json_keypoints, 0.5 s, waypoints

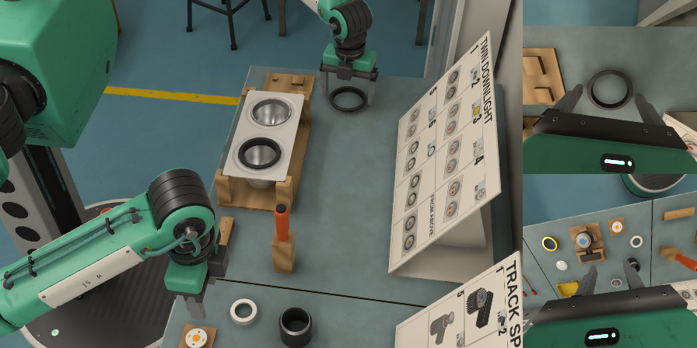R 501 -472 1033, 0 1 -100, 0 100 1, 50. L 644 234 825, 0 0 -100, 98 -17 0, 100. Base. Camera 738 -957 1868, -18 65 -74, 98 19 -6
{"right": {"points": [501.2, -472.6, 1152.9, 501.3, -506.8, 1032.7, 501.3, -437.1, 1033.1]}, "left": {"points": [643.6, 233.9, 945.0, 703.1, 223.2, 825.3, 585.0, 244.0, 824.7]}, "base": [0.0, 0.0, 0.000]}

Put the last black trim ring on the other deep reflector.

{"right": {"points": [501.1, -472.7, 1152.9, 501.2, -506.9, 1032.7, 501.2, -437.2, 1033.1]}, "left": {"points": [643.8, 234.5, 941.1, 703.4, 223.8, 821.4, 585.3, 244.6, 820.8]}, "base": [0.0, 0.1, 0.000]}
